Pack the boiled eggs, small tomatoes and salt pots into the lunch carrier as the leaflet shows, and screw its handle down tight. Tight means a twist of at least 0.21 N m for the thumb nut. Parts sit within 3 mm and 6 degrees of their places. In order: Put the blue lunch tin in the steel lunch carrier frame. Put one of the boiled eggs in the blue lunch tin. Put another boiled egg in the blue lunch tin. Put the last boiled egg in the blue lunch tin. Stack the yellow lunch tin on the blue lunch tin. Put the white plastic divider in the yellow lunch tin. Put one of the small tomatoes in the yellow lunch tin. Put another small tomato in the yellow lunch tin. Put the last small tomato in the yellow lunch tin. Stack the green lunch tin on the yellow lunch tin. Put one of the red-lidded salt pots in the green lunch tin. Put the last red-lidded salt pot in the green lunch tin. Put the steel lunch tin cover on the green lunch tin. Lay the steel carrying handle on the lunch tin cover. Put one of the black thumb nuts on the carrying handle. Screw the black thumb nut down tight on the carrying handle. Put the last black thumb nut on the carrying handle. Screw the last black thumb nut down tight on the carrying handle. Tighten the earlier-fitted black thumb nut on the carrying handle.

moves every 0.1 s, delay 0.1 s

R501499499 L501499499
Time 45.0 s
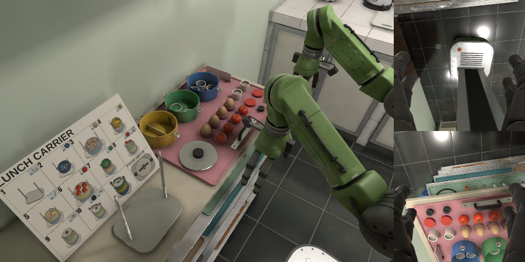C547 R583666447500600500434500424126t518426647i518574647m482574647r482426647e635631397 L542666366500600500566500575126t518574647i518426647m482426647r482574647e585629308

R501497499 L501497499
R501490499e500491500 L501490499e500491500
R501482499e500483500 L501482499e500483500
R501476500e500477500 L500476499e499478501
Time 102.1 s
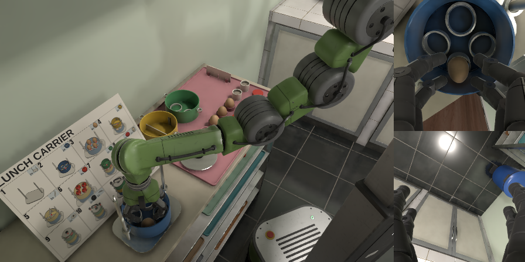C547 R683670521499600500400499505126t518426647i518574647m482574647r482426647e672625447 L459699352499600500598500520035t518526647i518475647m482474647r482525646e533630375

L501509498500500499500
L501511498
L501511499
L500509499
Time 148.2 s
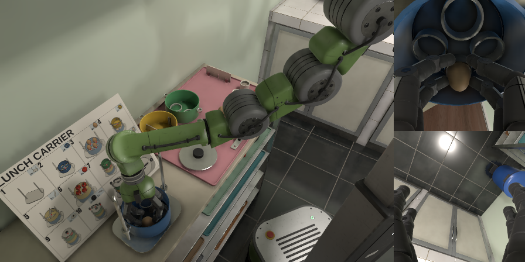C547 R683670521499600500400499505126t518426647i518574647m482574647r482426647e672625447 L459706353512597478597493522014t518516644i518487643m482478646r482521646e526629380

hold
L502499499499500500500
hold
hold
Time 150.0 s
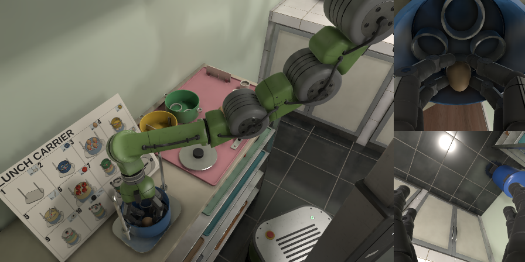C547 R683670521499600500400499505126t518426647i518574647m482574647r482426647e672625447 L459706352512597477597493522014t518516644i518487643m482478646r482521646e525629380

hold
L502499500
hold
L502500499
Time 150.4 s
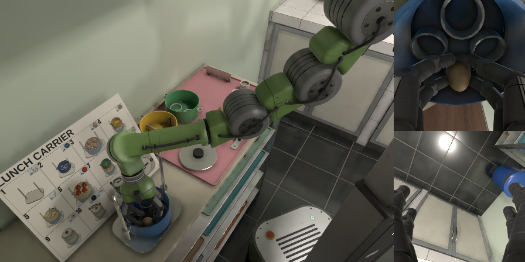C547 R683670521499600500400499505126t518426647i518574647m482574647r482426647e672625447 L459706352512597477597493522014t518516644i518487643m482478646r482521646e526629380

hold
hold
hold
Lt500501501i500499501m500508498r500492498
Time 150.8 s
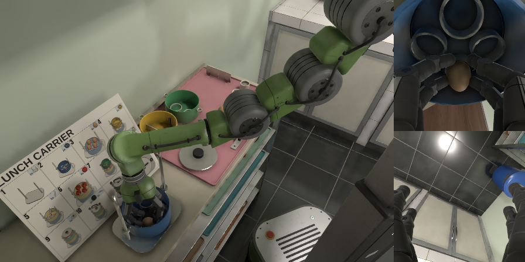C547 R683670521499600500400499505126t518426647i518574647m482574647r482426647e672625447 L459706352512597477597493522014t518516644i518487643m482478646r482521646e526629380

L501499500t500502501i500497501m500506498r500494498
Lt500503501i500496501m500505499r500495499
Li500496501m500504499r500496499
Lt500502500r500497499
Lt500502500i500498501m500504499
Lm500503499r500497499
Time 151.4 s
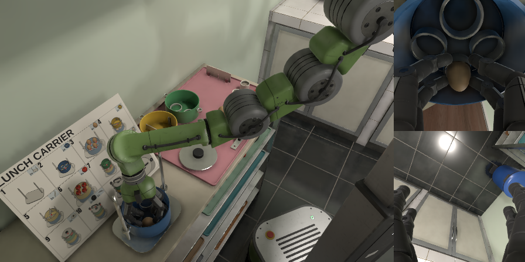C547 R683670521499600500400499505126t518426647i518574647m482574647r482426647e672625447 L459706352512597477597493522021t518520645i518482645m482477646r482522646e526629380

Lt500502501i500498501m500502500r500498500
Lt500503501i500496501m500501500r500501500
Lt500503501i500494501m500499500r500502500
Li500494501m500499500r500502500
L502500499503500502500t500502500i500493501m500499500
L502499498505501504500i500493501m500499500
L502499498505501504500i500492501
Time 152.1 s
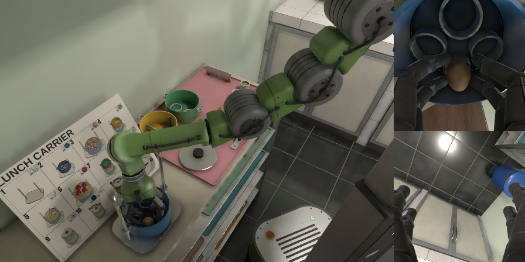C547 R683670521499600500400499505126t518426647i518574647m482574647r482426647e672625447 L459706352511597478597493522028t518524646i518480645m482476646r482524646e527630380

L502499498505501504500i500497501
L502499499504500503500i500501500
hold
L501499499i500502500m500501500
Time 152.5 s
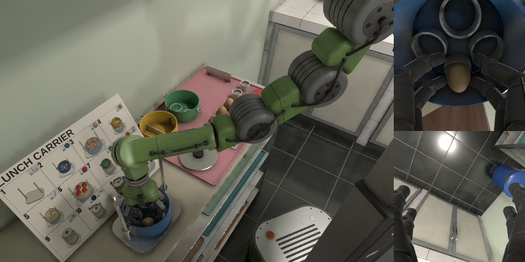C547 R683670521499600500400499505126t518426647i518574647m482574647r482426647e672625447 L459706352506599485598497520035t518525646i518473647m482475646r482524646e530632378

hold
L501499499501500501500
hold
hold
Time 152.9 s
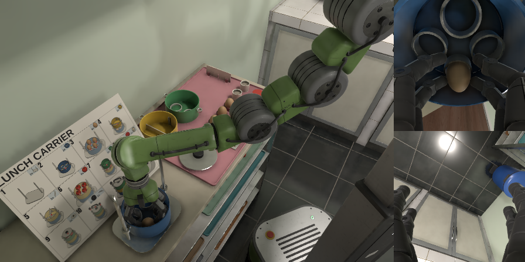C547 R683670521499600500400499505126t518426647i518574647m482574647r482426647e672625447 L459706352505599485598498521034t518525646i518475647m482475646r482524646e530632378

hold
L501499499502500500500t500499500i500502500m500502500r500499500
L501498498504500501500t500498499i500504499m500503499r500497499
L502498498505500501500m500503499
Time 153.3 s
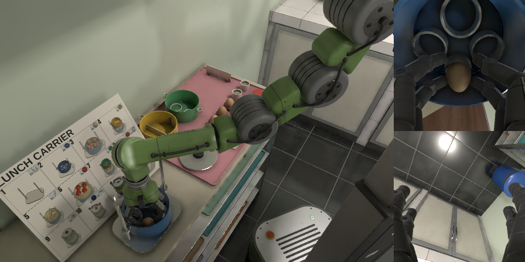C547 R683670521499600500400499505126t518426647i518574647m482574647r482426647e672625447 L459706352505599488598498520032t518524646i518476647m482476647r482524646e531632378

L502498498504500501500t500498500i500503499m500503499
L502498499r500498500
hold
Lt500501501i500497501m500500501r500501501
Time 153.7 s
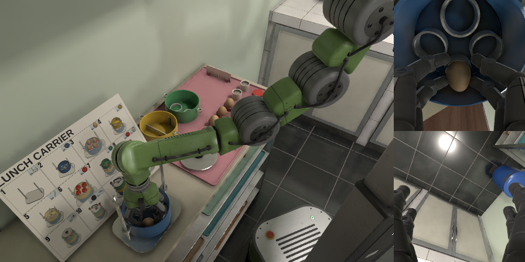C547 R683670521499600500400499505126t518426647i518574647m482574647r482426647e672625447 L460706351504600492598498520027t518522646i518479646m482477646r482523646e531632377

L501498500501500500500
Lm500500501
L501499499
hold
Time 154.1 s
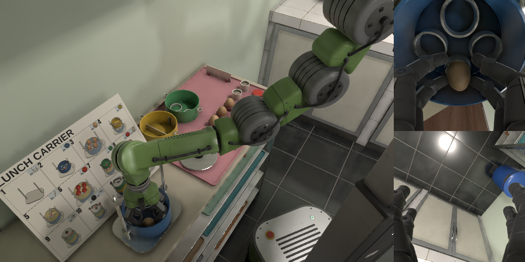C547 R683670521499600500400499505126t518426647i518574647m482574647r482426647e672625447 L460705352504600493598498520031t518523647i518477647m482476647r482524647e531632376

hold
Lt500499500i500501500m500501500r500499500
Lm500501499
Lm500502499
